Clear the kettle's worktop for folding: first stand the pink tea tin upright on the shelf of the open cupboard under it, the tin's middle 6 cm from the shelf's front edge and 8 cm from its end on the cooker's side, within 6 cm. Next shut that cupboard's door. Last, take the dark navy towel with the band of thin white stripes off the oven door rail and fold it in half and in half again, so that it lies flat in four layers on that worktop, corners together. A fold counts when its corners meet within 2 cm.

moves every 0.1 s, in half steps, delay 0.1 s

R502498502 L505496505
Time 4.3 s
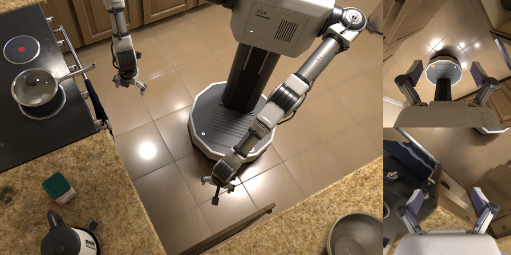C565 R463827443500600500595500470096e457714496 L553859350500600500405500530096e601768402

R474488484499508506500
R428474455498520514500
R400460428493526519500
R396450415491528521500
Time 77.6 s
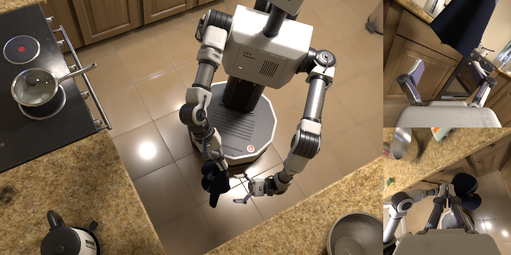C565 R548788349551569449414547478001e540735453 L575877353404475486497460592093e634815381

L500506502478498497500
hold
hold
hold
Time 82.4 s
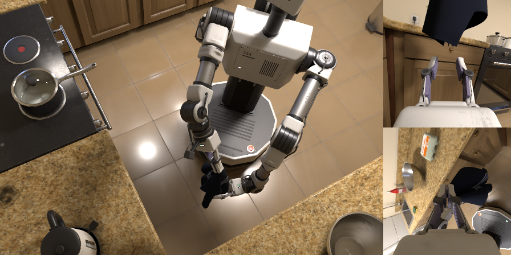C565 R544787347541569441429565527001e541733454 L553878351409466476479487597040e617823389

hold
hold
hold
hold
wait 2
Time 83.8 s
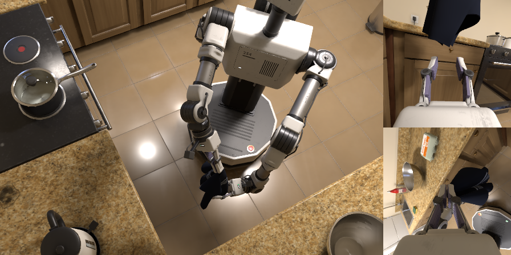C565 R544787347541569441429565527001e541733454 L553878351409466476479487597040e617823389

L488472500500500500492
L484464500
R500498502 L484464500500500500497
L482466499
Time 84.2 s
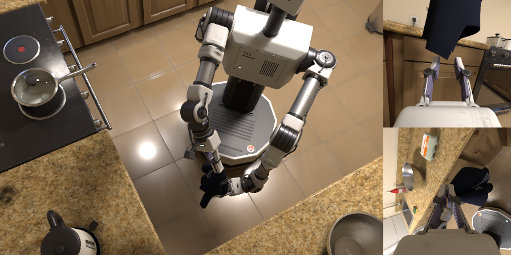C565 R544787347541569441429565527001e541733454 L551873350409466476479487597032e615819390

L480470499
L478478497
L477484494
L475490494
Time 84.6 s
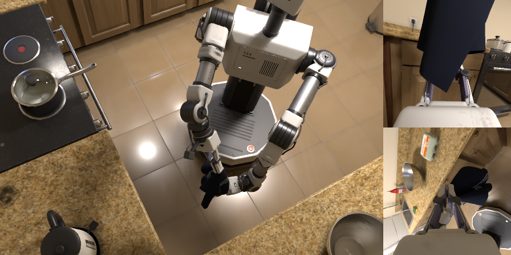C565 R544787346541569441429565527001e541734454 L547868349409466476479487597029e613814391

L476490496
L486494498
hold
hold
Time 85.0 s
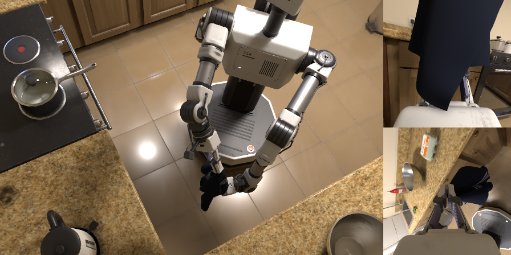C565 R544787346541569441429565527001e541734454 L542866348409466476479487597029e611814392

L502498502500500500472
hold
hold
hold
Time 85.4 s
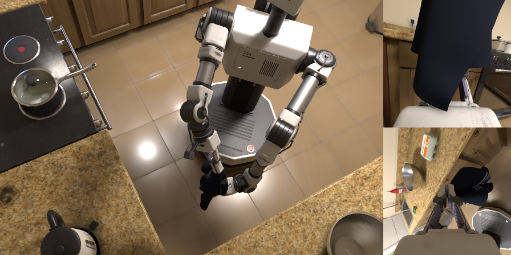C565 R544787346541569441429565527001e541734454 L542866348409466476479487597015e611814392

hold
hold
hold
hold
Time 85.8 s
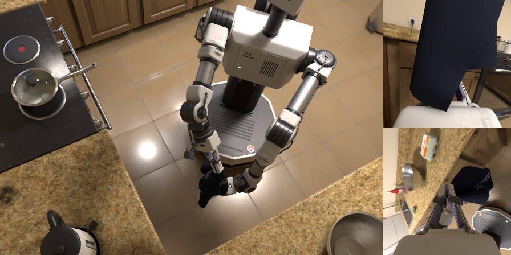C565 R544787346541569441429565527001e541734454 L542866348409466476479487597002e611814392

hold
hold
hold
hold
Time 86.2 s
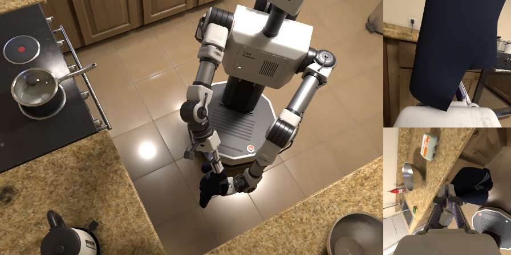C565 R544787346541569441429565527001e541734454 L542866348409466476479487597002e611814392

hold
hold
hold
hold
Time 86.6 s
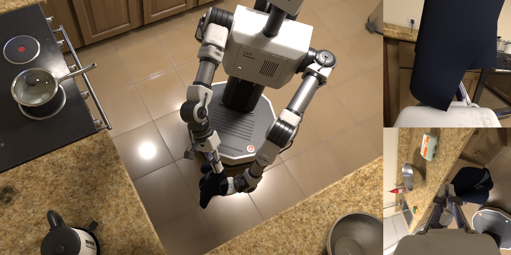C565 R544787346541569441429565527001e541734454 L542866348409466476479487597002e611814392

hold
hold
hold
hold
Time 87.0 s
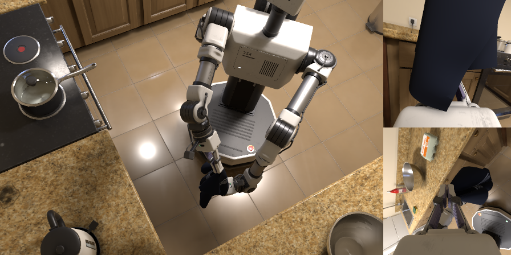C565 R544787346541569441429565527001e541734454 L542866348409466476479487597002e611814392

hold
hold
hold
hold
